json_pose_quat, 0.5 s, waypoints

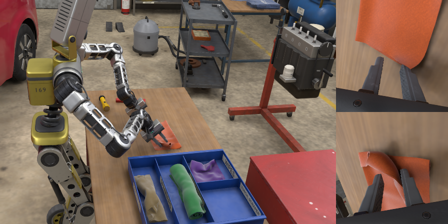R 498 -112 28, 62 3 -79, -78 -12 -62, 28. L 456 119 29, 61 0 -79, -79 -7 -61, 28. Base. Camera 67 -1705 1130, 24 84 -49, 97 -23 7
{"right": {"position": [0.498, -0.112, 0.028], "rotation": [0.227, -0.709, 0.625, -0.235], "gripper": 0.028}, "left": {"position": [0.456, 0.119, 0.029], "rotation": [0.220, -0.693, 0.644, -0.238], "gripper": 0.028}, "base": [0.000, 0.000, 0.000]}

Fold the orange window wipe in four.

{"right": {"position": [0.447, -0.112, 0.029], "rotation": [0.228, -0.709, 0.624, -0.235]}, "left": {"position": [0.409, 0.119, 0.035], "rotation": [0.220, -0.693, 0.644, -0.239]}}
